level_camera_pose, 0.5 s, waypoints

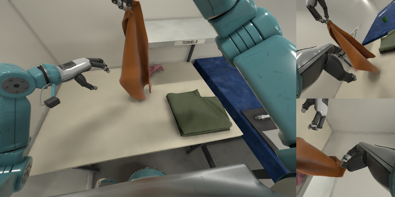R -65 78 426, 16 71 69, -97 0 23, 0, tips 16 42 124, 21 55 126, 2 51 124. L -193 288 326, 31 87 39, -54 50 -68, 69, tips 15 -5 124, 22 -89 126, 4 -89 125. Base. Head -8 52. Camera 559, 0 79 61, 100 0 0
R484520357516571569403500523000t500500500i500500500m500500500 L452572331531587539446550432069t500500500i500500500m500500500 B500500500 E500500

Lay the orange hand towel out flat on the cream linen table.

R484519357516571569403500523000t505535480i498472485m503490494 L452572332531587539446550432069 B497539499
